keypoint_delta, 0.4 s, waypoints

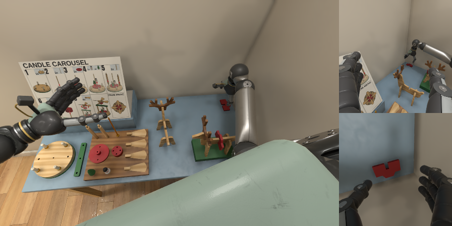R 334 676 573, 14 95 26, -4 -26 96, 93, tips 0 -56 145, 23 55 147, 0 54 147, -23 54 147. L -246 364 287, 73 7 68, 68 5 -73, 126, tips 0 76 145, 23 -74 147, 0 -74 147, -23 -74 147. Base. Camera 777, 0 83 55, 100 0 0

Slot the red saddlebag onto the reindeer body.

R533552538476483431455540447t500500500i500500500m500500500r500500500 L500500500500500500500500500 B500500500
